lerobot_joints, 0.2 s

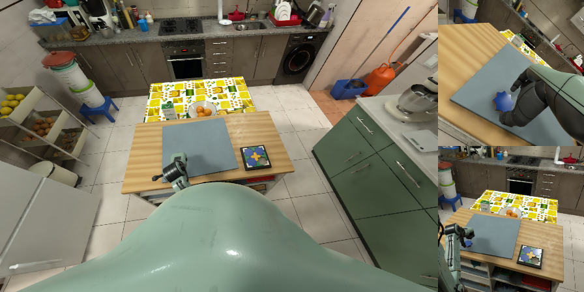R joints -35 -7 120 -16 -78 24, 464 220 57, 2 0 -100, 99 16 2, 42, tips 19 14 149, 19 98 150, 8 52 89, -13 48 80. Torso joints 780. Camera 100 -1 847, 54 -1 -84, -2 -100 0
{"j1.pos": -34.6, "j2.pos": -7.0, "j3.pos": 120.0, "j4.pos": -15.7, "j5.pos": -78.0, "j6.pos": 23.6, "grip.pos": 36, "thumb_x.pos": 19.0, "thumb_y.pos": 14.2, "thumb_z.pos": 148.9, "index_x.pos": 19.4, "index_y.pos": 98.2, "index_z.pos": 149.9, "middle_x.pos": 8.4, "middle_y.pos": 52.2, "middle_z.pos": 89.3, "ring_x.pos": -13.2, "ring_y.pos": 48.2, "ring_z.pos": 79.8, "t1.pos": 780.0}

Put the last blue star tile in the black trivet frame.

{"j1.pos": -34.9, "j2.pos": -6.6, "j3.pos": 119.1, "j4.pos": -15.8, "j5.pos": -77.6, "j6.pos": 23.9, "grip.pos": 36, "thumb_x.pos": 19.1, "thumb_y.pos": 13.8, "thumb_z.pos": 148.9, "index_x.pos": 19.4, "index_y.pos": 98.5, "index_z.pos": 150.2, "middle_x.pos": 8.4, "middle_y.pos": 52.7, "middle_z.pos": 88.7, "ring_x.pos": -13.2, "ring_y.pos": 48.2, "ring_z.pos": 79.9, "t1.pos": 780.0}
